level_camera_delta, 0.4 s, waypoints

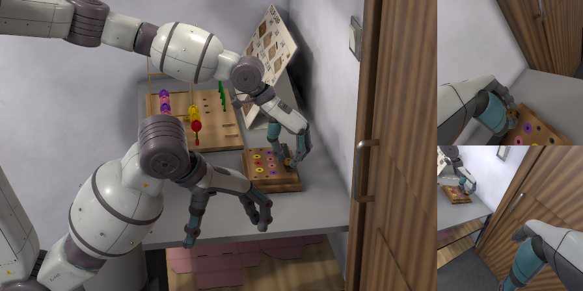R -15 810 1117, 0 100 0, 91 0 42, 119, tips 21 -13 152, 30 130 154, 6 130 155. L 153 987 1675, 0 100 1, -94 0 34, 12, tips 22 -41 153, 34 -75 154, 9 -72 153. Base. Camera 1068, -2 49 87, 100 3 0

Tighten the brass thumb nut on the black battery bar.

R500500500 L504499504500551501488t499484495i498510497m499507497 B500500500
